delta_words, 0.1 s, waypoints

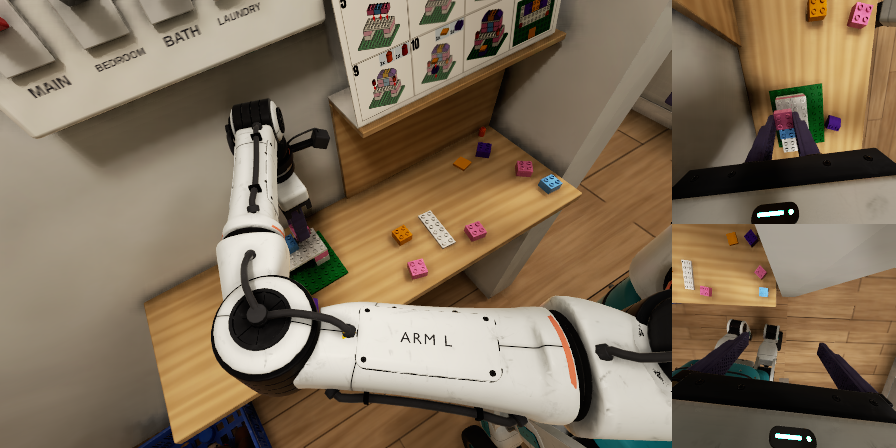R 520 370 463, 0 100 0, 92 0 39, 128. L -148 557 385, 0 100 0, 52 0 -86, 31. Base. Camera 652, -11 82 57, 99 13 0

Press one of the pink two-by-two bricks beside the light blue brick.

R right 0 tipaway 0 L left 1 down 18 near 4 close 31 B500500500
